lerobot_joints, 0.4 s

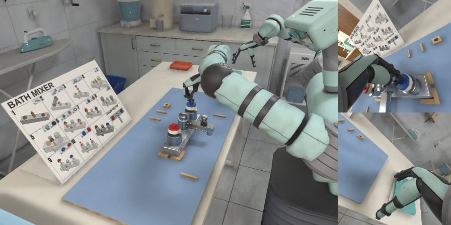R joints 139 132 -98 131 -122 96 -170, 404 -427 189, 0 0 -100, 98 -20 0, 81, tips 13 -10 103, 20 89 104, 6 90 105. L joints 127 18 -85 75 119 -121 154, 551 -93 131, 0 0 -100, -87 -50 0, 0, tips 13 -48 99, 20 -37 103, 4 -33 100. Torso joints 132. Base. Camera 265 759 587, 36 -79 -50, -92 -40 -3
{"right_j1.pos": 139.5, "right_j2.pos": 132.1, "right_j3.pos": -98.1, "right_j4.pos": 131.3, "right_j5.pos": -121.9, "right_j6.pos": 96.2, "right_j7.pos": -169.9, "right_grip.pos": 100, "right_thumb_x.pos": 12.8, "right_thumb_y.pos": -10.4, "right_thumb_z.pos": 103.3, "right_index_x.pos": 19.7, "right_index_y.pos": 89.2, "right_index_z.pos": 104.3, "right_middle_x.pos": 5.6, "right_middle_y.pos": 89.8, "right_middle_z.pos": 105.3, "left_j1.pos": 127.1, "left_j2.pos": 17.5, "left_j3.pos": -84.9, "left_j4.pos": 75.3, "left_j5.pos": 119.2, "left_j6.pos": -121.4, "left_j7.pos": 153.5, "left_grip.pos": 0, "left_thumb_x.pos": 12.6, "left_thumb_y.pos": -48.4, "left_thumb_z.pos": 99.5, "left_index_x.pos": 20.0, "left_index_y.pos": -36.7, "left_index_z.pos": 103.3, "left_middle_x.pos": 4.2, "left_middle_y.pos": -33.1, "left_middle_z.pos": 100.1, "t1.pos": 132.0, "forward.pos": 0.0, "left.pos": 0.0, "turn_left.pos": 0.0}

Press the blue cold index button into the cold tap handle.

{"right_j1.pos": 139.4, "right_j2.pos": 132.1, "right_j3.pos": -98.2, "right_j4.pos": 131.2, "right_j5.pos": -121.9, "right_j6.pos": 96.1, "right_j7.pos": -169.9, "right_grip.pos": 100, "right_thumb_x.pos": 12.9, "right_thumb_y.pos": -10.4, "right_thumb_z.pos": 103.5, "right_index_x.pos": 19.7, "right_index_y.pos": 89.3, "right_index_z.pos": 104.6, "right_middle_x.pos": 5.5, "right_middle_y.pos": 90.1, "right_middle_z.pos": 105.7, "left_j1.pos": 128.4, "left_j2.pos": 18.3, "left_j3.pos": -84.7, "left_j4.pos": 75.6, "left_j5.pos": 121.0, "left_j6.pos": -122.2, "left_j7.pos": 153.5, "left_grip.pos": 0, "left_thumb_x.pos": 14.0, "left_thumb_y.pos": -49.0, "left_thumb_z.pos": 99.1, "left_index_x.pos": 17.6, "left_index_y.pos": -35.0, "left_index_z.pos": 102.5, "left_middle_x.pos": 4.2, "left_middle_y.pos": -35.3, "left_middle_z.pos": 102.3, "t1.pos": 132.2, "forward.pos": 0.0, "left.pos": 0.0, "turn_left.pos": 0.0}
